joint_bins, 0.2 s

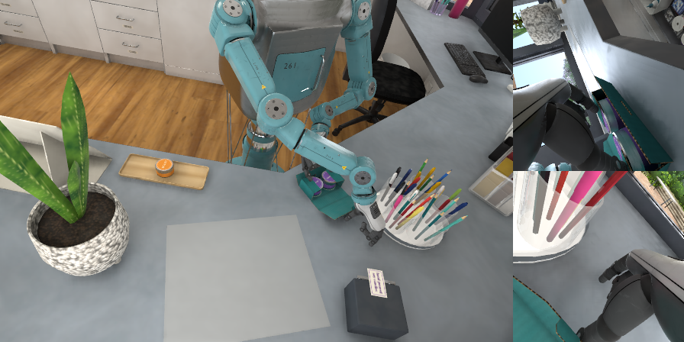R joints 70 2 -72 43 42 -54 35, 642 -39 26, -12 -3 -99, 97 20 -12, 59, tips 15 -4 124, 15 97 125, 6 43 74. L joints 27 24 -74 113 -28 -46 -13, 414 -28 49, 87 4 -49, -4 100 0, 55, tips 15 1 124, 15 -94 125, 6 -44 74. Torso joints 284. Base. Camera 851 -627 773, -54 40 -74, 48 87 12

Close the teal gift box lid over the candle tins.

132 126 131 129 139 107 122 157 128 128 128 128 128 128 128 128 128 128 128 128 128 128 128 128 106 128 128 128 128 129 129 128 128 128 128 128 128 128
